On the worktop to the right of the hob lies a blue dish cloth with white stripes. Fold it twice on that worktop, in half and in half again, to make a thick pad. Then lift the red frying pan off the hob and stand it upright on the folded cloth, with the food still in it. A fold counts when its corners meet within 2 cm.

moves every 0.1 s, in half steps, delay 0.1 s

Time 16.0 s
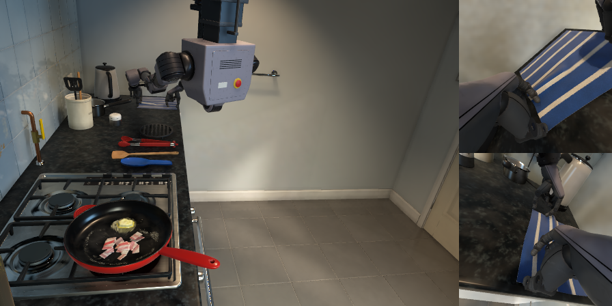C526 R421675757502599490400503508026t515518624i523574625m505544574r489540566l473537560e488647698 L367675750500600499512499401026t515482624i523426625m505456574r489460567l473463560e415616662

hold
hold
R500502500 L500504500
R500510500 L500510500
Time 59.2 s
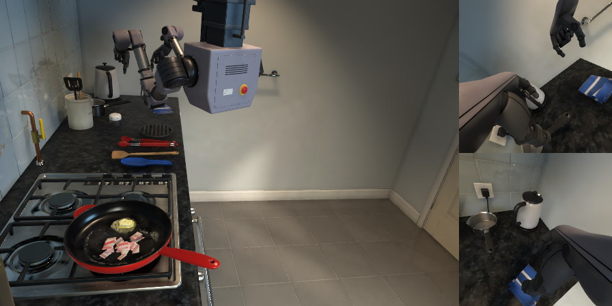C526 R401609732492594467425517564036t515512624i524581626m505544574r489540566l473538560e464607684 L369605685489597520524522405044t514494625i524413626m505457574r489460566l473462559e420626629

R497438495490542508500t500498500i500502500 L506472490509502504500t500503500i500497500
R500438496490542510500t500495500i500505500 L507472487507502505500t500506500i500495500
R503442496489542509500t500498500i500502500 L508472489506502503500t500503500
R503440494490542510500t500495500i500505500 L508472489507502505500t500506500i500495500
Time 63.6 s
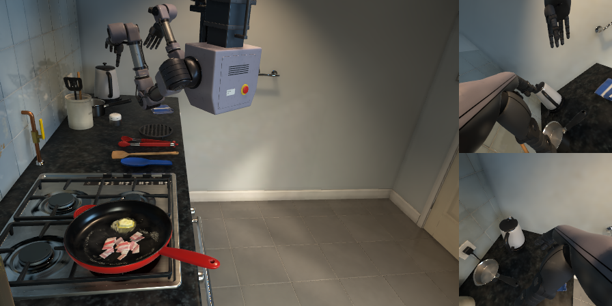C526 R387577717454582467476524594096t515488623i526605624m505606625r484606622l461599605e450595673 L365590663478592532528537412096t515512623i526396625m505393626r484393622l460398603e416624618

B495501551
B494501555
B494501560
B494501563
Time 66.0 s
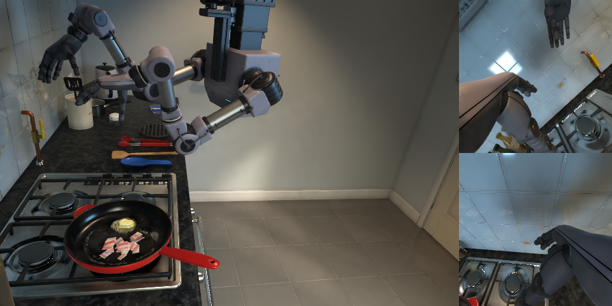C526 R373577506522582448403524497096t515488623i526605624m505606625r484606622l461600605e430595557 L421590472464592485592537508096t515512623i526396625m505393626r484393622l460398603e476624513

B493500570
B493500567
B494501564
B494501558
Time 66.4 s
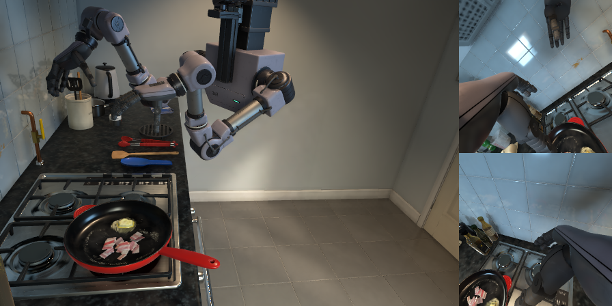C526 R400577476534582454406524475096t515488623i526605624m505606625r484606622l461600604e444595538 L454589455468592477588537530096t515512623i526396625m505393626r484393622l460398603e500624507

B494501555
B495501550
B496501545
L499500498 B496500540
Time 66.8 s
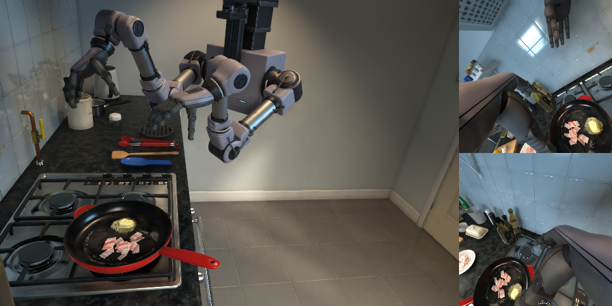C526 R421577460540582460411524460096t515488623i526605624m505606625r484606622l461600604e455595529 L478590447472592473582537543096t515512623i526396625m505393626r484393622l460398603e515624506

B496500535
B497500530
B498501524
B498501518
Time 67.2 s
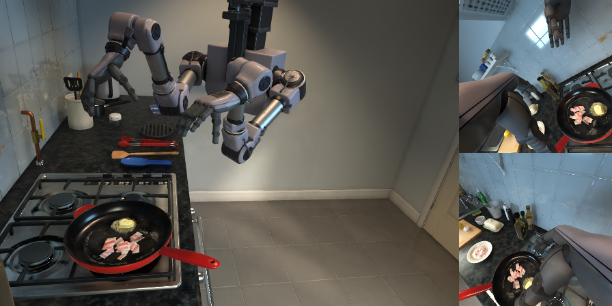C526 R435577452544582464415524453096t515488623i526605624m505606625r484606622l461600604e461595525 L492590445475592470578537550096t515512623i526396625m505393626r484393622l460398603e522624507

B499500513
B499500507
hold
hold
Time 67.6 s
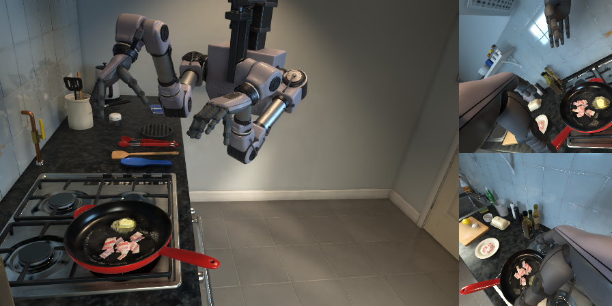C526 R441577449545582466418524449096t515488623i526605624m505606625r484606622l461600604e464595523 L499590444476592469576537554096t515512623i526396625m505393626r484393622l460398603e526624507

hold
hold
hold
hold
hold
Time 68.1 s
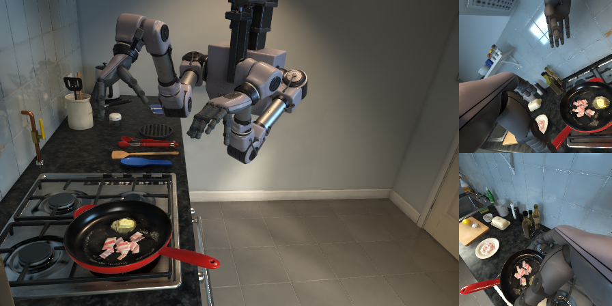C526 R441577449545582466418524449096t515488623i526605624m505606625r484606622l461601604e464595523 L499590444477592469576537554096t515512623i526396625m505393626r484393622l460398603e526624507

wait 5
R491516496503506496500t500503501i500497501m500497500r500497500l500499500 L495508487504496500500t500497501i500501500m500503500r500503500l500501501
R479534491504512491500t500505502i500496501m500498500r500498500l500498501 L491518471508492498500t500494502m500502500r500502500l501504503
R465554487504518486500i499495501m500495500r500495500l500498501 L487528457512488498500i500503500m500505499r500505500l501503502
R458566487505522484500t500509502i500497501m500499500r501494500l500498501 L484534447514486497500t500495501i500501500m500504500r500504500
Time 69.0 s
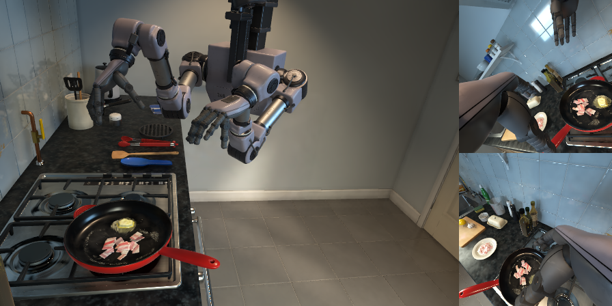C526 R438582448547581465416529454096t515491624i526602625m505604625r484604622l461598606e463597523 L498592440479594472574534558096t515509624i525401626m505396626r484396622l461400604e526624507

R454580487507526480500t500522503i499492502m500496501 L485542440514484497500t500496500m500505500r500504500l500502501
R450586489507528480500t500501500i500498500m500497500r500499500l501497501 L485548437516482496500i500499498m500506500r500504500l501503501
R448590493508528482500t500499499i500498499m500495500r500498500l501496502 L488552438515482494500t500497499i500502498r500504500l501505502
R450590496508528482500i500500499m500495500r500495500l501496502 L492554440513482495500t499496500i500497499m500505500r500505500l500502501
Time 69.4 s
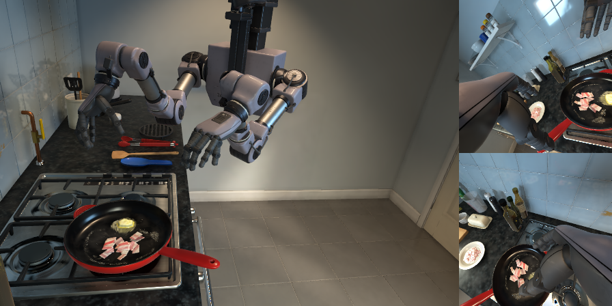C526 R428599445551576459414543473080t515503626i525596627m505600625r485599622l462594607e457604526 L495602428484597482567524570086t516504625i525404627m505402625r485401622l462404606e528621504

R450590500508530482500t500499499i500498499m500495500l501497501 L497560442513482495500t499495500i501492499m500505500r500504500l501503502
R450592505509532483500t500503499i500495500m500494500r500495500l501497501 L501562444512482493500t500494500m500505500r500505500l501505502
R453588510509530483500t500506500i499493500r500495500l501497501 L505562447511482491500t500495500m500505500r500504500l502508503
R453586515507530484500t500509500m500494500r501494500l501497500 L507564450510482492500t500495500m500505500r500505500l502507502
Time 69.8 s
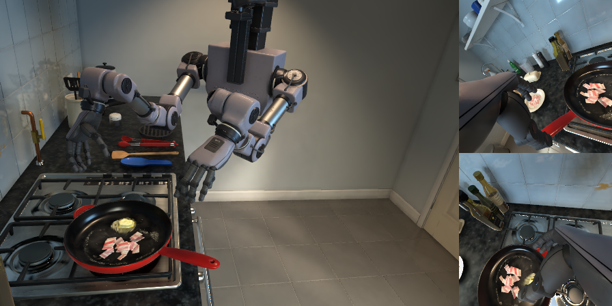C526 R417618445551572453417556495078t515500625i525593626m505593625r485593622l463587610e451611530 L495614416491599491558513580080t515498624i526397625m505408625r485406622l463409608e530619500

R452590520507530484500t500504500i500496500m500495500l501497500 L510568453510482492500t500495500m500505500r500504500l501506501
R453588522508530486500t500504500i500495500m500494500r500495500l500498499 L512568459510482492500m500505500r500505500l501505500
R455584523508530486500t500503500i500497500m500495500r500495500 L516566463510482492500t500496500m500505500r500504500l501503500
R458578523507528487500i500496500m500495500r500495500 L516562468508484493500t500496500m500505500r500504500l501503500
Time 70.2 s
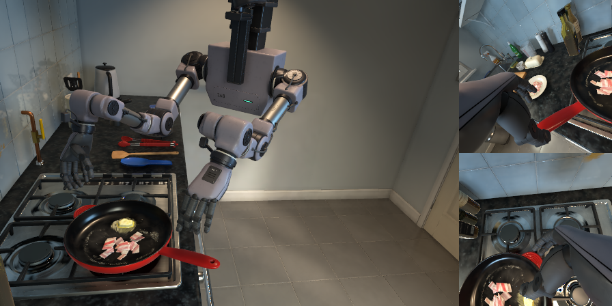C526 R407637449548569446425565516065t515507625i524587626m505587625r486587622l465582611e445619535 L497629406497600498548503588072t515492624i526397625m505414625r486412622l464417610e532616498

R468560520506522490500t500503500i500496500m500495500r500495500l500499499 L514550476505488493500t500496500m500504500r500505500
R477544515506516494500t500503500 L509538483504492495500t500501500m500500501r500498500l500499500
R489524509503508498500t500503500i500496500 L506520490t500490500i500506502m500502500r500498500l499494500
Rt500509499i500496499m500497499 Lt499500500i500501500m500501500r500502500l500500499
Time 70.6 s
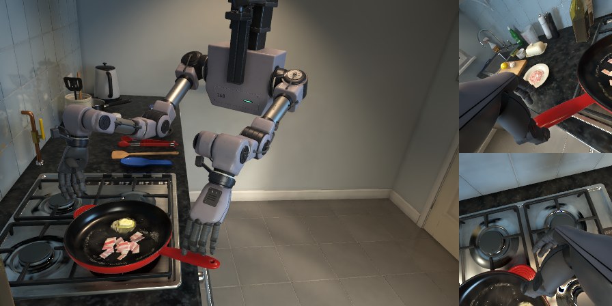C526 R401649453544568442433568530057t515510625i524583626m505582625r486581622l465582609e442623538 L500639402501600503541497591068t515490624i526397625m505418626r486414622l465418610e533613495

Rt499500500i500499500m500499500 Lt500498500i500503500l501503500
Rt500504500i500497500m500499500 Li500504499l501503499
Rt500497500i500501500m500501500 Li499508500r500503500l500501500
Rt500499500 Li499510500
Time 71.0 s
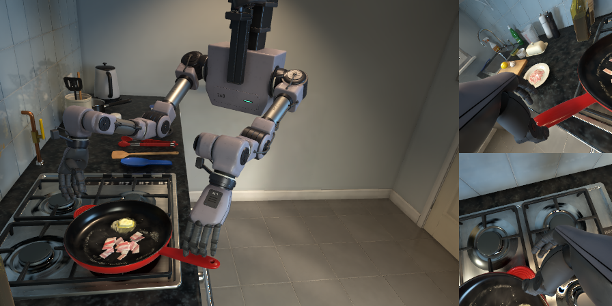C526 R401649453544568442433568530050t515515625i523579625m505580625r486581622l465581609e441623539 L500639402501600503541497591060t515487625i525404626m505419625r486418622l465418609e533613495

Li499510500
Li499511500
Lt500493499i500502500m500502499
R503506498500502500500 L499506498t501477496i500507500m500506499
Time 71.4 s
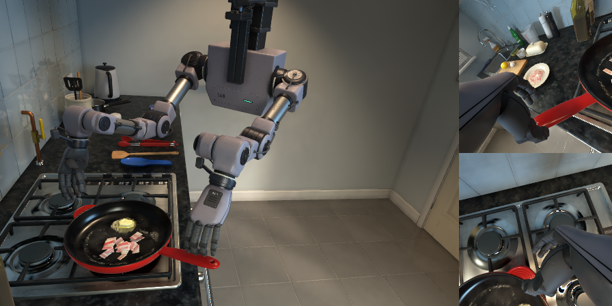C526 R401649453544568442433568530053t515513625i524581625m505581625r486581622l465581609e441623539 L500639402501600503541497591054t515487624i524416626m505419625r486419622l465419610e533613495

R507512496 L496518497499502498500t500501500i500501500m500499500
R511520491500504500500 L496530497499504498500t500505501i500501500m500499501
R515524489500504500500 L496538497500504500500t500514502i500501500m500497501
R517526486499504498500 L498540497500504500500m500499500
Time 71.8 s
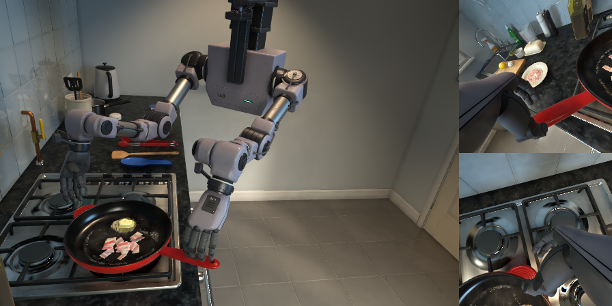C526 R402652452542568441434568531053t515513625i524581625m505581625r486581622l465581609e443624539 L499643401502600502542497591049t515483624i524417626m505420625r486419622l465419610e533614496

R518526483 L499544498
R515524482500502500500 L499542498
R512520484 L500536500
R509514483 L500528500
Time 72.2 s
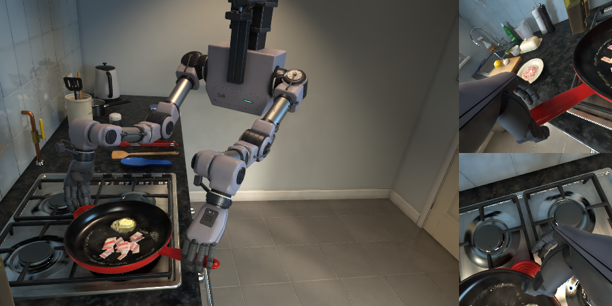C526 R406658448542568440435569532053t515513625i524581625m505581625r486581622l465581609e445624538 L499652401502600503544497590053t515487625i524419626m505419625r486419622l465419610e534616496

R507512487 L501524502
R505508493 L501516502
L500506500
hold
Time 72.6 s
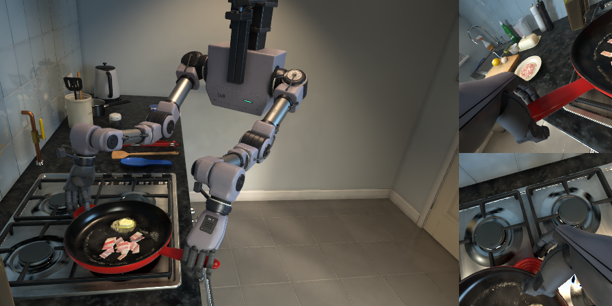C526 R407660446542568440435569532053t515513625i524581625m505581625r486581622l465581609e446622536 L499656401502600502544497590053t515487625i524419626m505419625r486419622l465419610e534618497

hold
Rl500499500 Lt500499500l500499500
Rt500504500i500496500m500497500r500496500l501495500 Lt500496500i500504500m500504500r500504500l501503500
Rt500505500i500495500m500496500r500495500l501494500 Lt500495500i500505500m500505500r500505500l501504500
Rm500496500r500495500l501494500 Lt500495500i500505500m500505500r500505500
Rt500504500i500496500m500496500r500495500l501494500 Lt500495500i499506500m500505500r500505500l501504500
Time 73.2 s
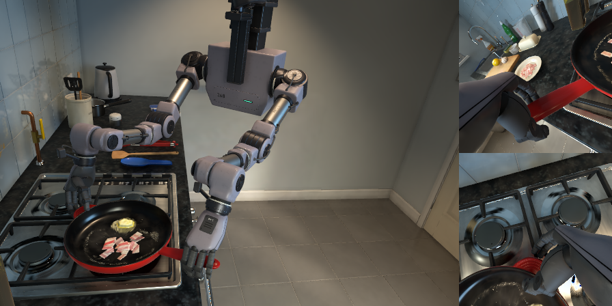C526 R407660446542568440435569532048t515515625i523578625m505579625r486578622l466577609e447622536 L499656401502600502544497590047t515484625i523422626m505422625r486422622l465421610e534618497

Rt500504500i500496500m500496500r500495500l501495500 Lt500496500i499506500m500505500r500506500l501504500
Rt500504500i500496500m500496500r500495500l501495500 Lt500496500i499506500m500505500r500506500l501504500
Rt500504500i500496500m500496500r500495500l501495500 Lt500495500i499506500m500505500r501506500l501504500
Rt500505500i500496500m500496500r500495500l501495500 Lt500495500i499506500m500505500r501506500l501504500
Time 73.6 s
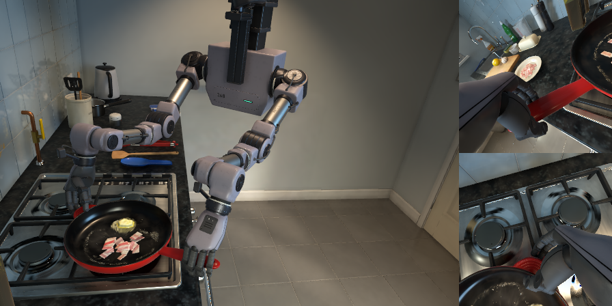C526 R407660446542568440435569532037t515521625i523572625m505573625r487572622l467570609e447622536 L499656401502600502544497590034t515479625i523430626m505429625r487429622l466426610e534618497

Rt500505500i500496500m500496500r500495500l501495500 Lt500495500i499507500m500505500r501506500l501504500
Rt500505499i500496500m500496500r500495500l501496500 Lt500495499i499507499m500505500r501506500l501504500
Rt500505499i500496500m500496500r500495500l501496500 Lt500499499i500504499m500505500r501506500l501505500
Rt500500499i500496500m500496500r500495500l501496500 Li500501499m500505500r501506500l501505500
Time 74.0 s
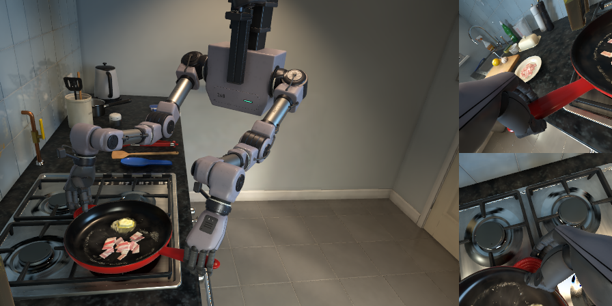C526 R407660446542568440435569532029t515525625i522568625m505569625r488566622l468565609e447622536 L499656401502600502544497590025t515475625i522435626m505434625r488436622l467431610e534618497

Rt500499500i500496500m500496500r500495500l501496500 Lm500505500r501506500l501506500
Ri500496500m500496500r500495500l501496500 Lm500505500r501506500l501506500
Rt500499500i500496500m500496500r500495500l501496500 Lt499500500m500505500r501506499l501506500
Rt500499500i500496500m500496500r500495500l501496500 Li500500501m500505500r500501499l500501499
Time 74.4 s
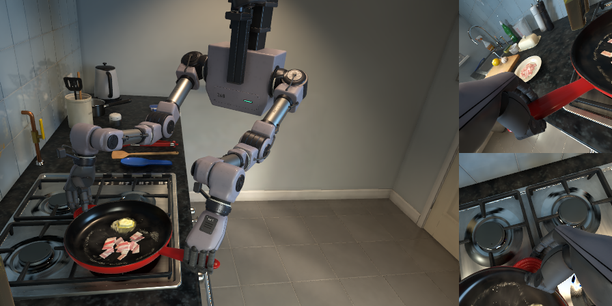C526 R407660446542568440435569532023t515525624i522563625m505564625r488559622l469560609e447622536 L499657401502600502544497590022t515475624i522435625m505441625r488443622l469437610e534617497

Ri500496500m500496500r500495500l501496500 Li500499500m500505500
Ri500495500m500496500r500495500l501495500 Lt500499500m500505500
Ri500495500m500496500r500495500l501496500 Lt500498500i500503499m500501500
Ri500501500m500496501 Lt502482495i499511497m500504497r500502499
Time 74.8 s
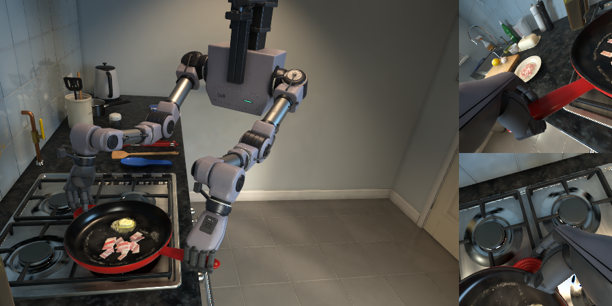C526 R407660446542568440435569532020t515524624i522559626m505559625r489554622l470555609e447622536 L499657401502600503544497590021t515476624i522435625m505445626r488443622l469437609e534617497

Rm500496500 Lt504467488i498518494m500508495r500504499
Ri500501499m500495500l500499500 Lt505459482i498522492m500511494r500505498l500502500
Rt500502500i500498499m500499499 Lt505462483r500505498
Rt501519496i499490497m500496498r500498499 Li498521492r500505498l500503500
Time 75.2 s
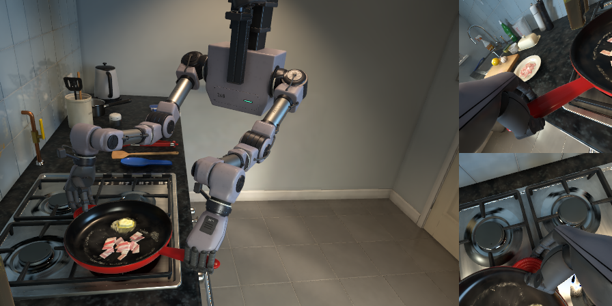C526 R407660446542568440435569532018t515524624i522560625m505555625r489552622l471553609e446622536 L500657401502600503544496590012t515470623i522438625m505447624r489445621l468437609e534618497

Rt503533489i499483494m500493496r500497498 Ll500504499
Rt503535486i498481492m500491495r500496498 Ll500504499
Rt503530486i498481492 Ll500504499
Rt503533483i498479490m500490494r500494497
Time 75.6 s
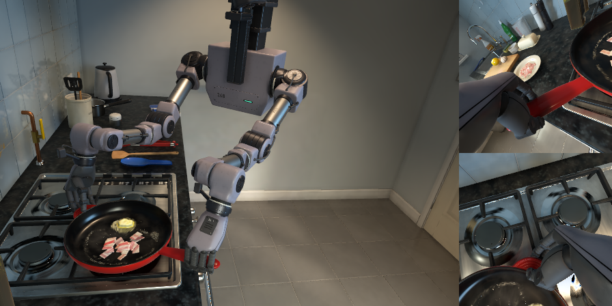C526 R407660446542568440435569532008t516533623i521558625m505554625r489552622l471552609e446622537 L500657401502600503544496590012t515470623i522439625m505448624r489446621l469437609e534618497

Ll500503500
Rt504535482i498475489m500486494l501497500
Rt504535483
hold
Lm500508497l500504499
hold
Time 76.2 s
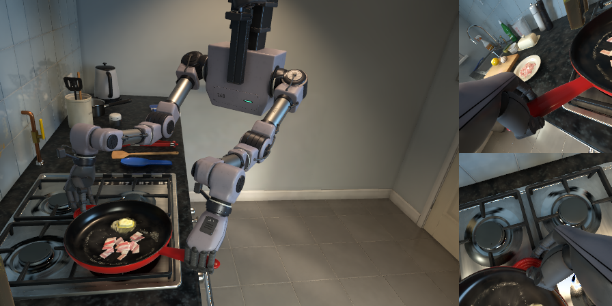C526 R407660446542567439435569532006t516533623i521556625m505552625r489551621l472549609e446623537 L500657401502600503544496590012t515470623i522439625m505447625r489446621l469438609e534618497

hold
R502494499 L498490497
R502488499 L498482497
R499478498 L499472498
R498464497 L497462499
R496450493499498503500 L497452499r500504499l499503499
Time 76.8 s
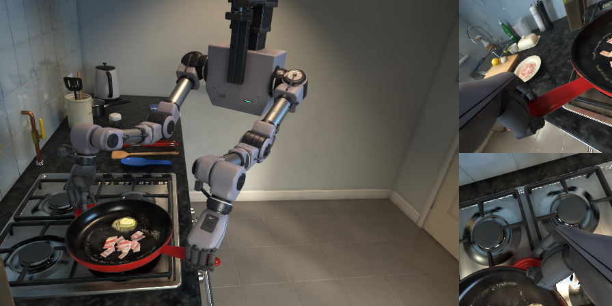C526 R408659447543567440436569532006t516534623i521557626m505553626r489551622l472549609e446623537 L500655402502600503544496590012t515470623i522438625m505447625r489446621l469438609e534617497

R495446491 L498438501498496501500l499503499
R495438496502496503500 L499436507
R495432496502494503500 L501436511498494501500r500505498l499502500
R494436494499494503500t503534483m500485492 L502440515498492501500t504465484l499502500
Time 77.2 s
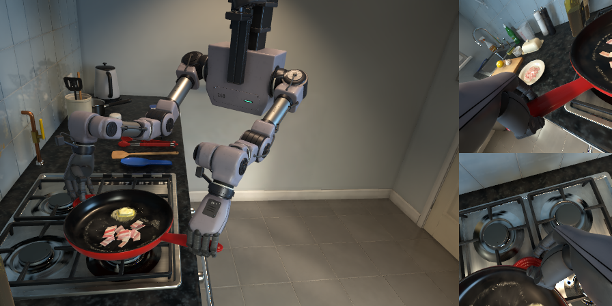C526 R407649447544568441435569531006t516535623i521557626m505554626r489552622l472549609e446620535 L500645404502600503542496591012t515470623i522438625m505447625r489445621l469438609e534617497

R494446494499492503500 L504444519500492500500l499502500
R495458496501492502500 L505458520500492500500l499503499
R495468496501494502500 L505468518l499503499
R495480496502496503500 L501478511498496501500t505465484l499503499
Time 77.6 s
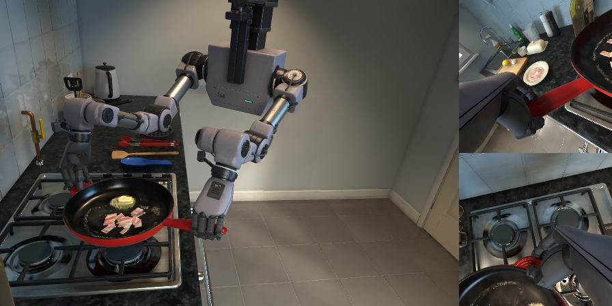C526 R407639446547567443433570526006t516535623i521557626m505554626r489553622l472549609e443614533 L502636409502600503537496593012t514470623i522439625m505447625r489446621l469437609e532619499

Ll499502500
L499490498499498498500l499502500
Rt503533483i498475488m500484490 Li498521491l499502500
Ll499503500
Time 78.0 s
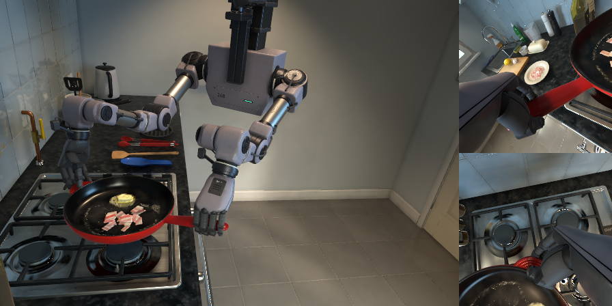C526 R407639446548567444433569526005t516535623i521557626m505554627r489553622l472549609e443614533 L502636410502600503536496593012t514470623i522439625m505447625r489446621l469437609e532620500

Ll499503500
Lm500508496l499503500
Ll499504499 B498500496
Ll499504499 B494499489
L496490497l499504499 B490499481
Lm500507497l499503500 B487499473
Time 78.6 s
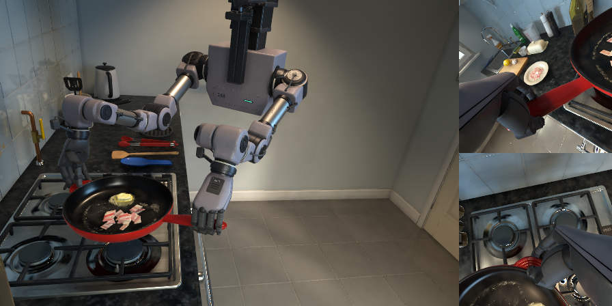C526 R404639450547567442434570527005t516535623i521557626m505554626r489553622l472549609e442614537 L499635411502600503538496593011t514470623i522439624m505448624r489446621l469438609e529619502

Ll499503500 B483498466
Ll499503499 B479498459
Ll499504499 B476498453
Ll499504499 B474498448
